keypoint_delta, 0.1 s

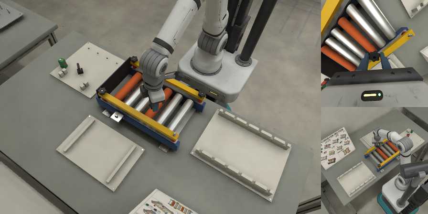R -10 739 493, 0 100 0, 32 1 -95, 33. Base. Camera 1722, 2 84 55, 100 -2 0

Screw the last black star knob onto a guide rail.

R537500451496501484508500512 B500500500
